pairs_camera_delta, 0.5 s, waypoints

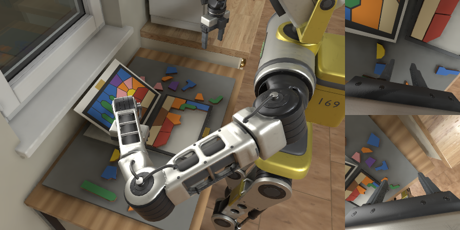R 162 -300 1119, 0 67 75, 76 -48 43, 81. L -129 119 908, 0 66 75, 97 17 -16, 42. Base. Camera 839, 0 -66 -75

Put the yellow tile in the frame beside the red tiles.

R: position x=+0 y=+0 z=+0 | L: position x=-68 y=+11 z=+27 rotation rx=+0.0 ry=-1.3 rz=-1.0 grip=-3 | base forward=+0 left=+0 turn_left=+0.0
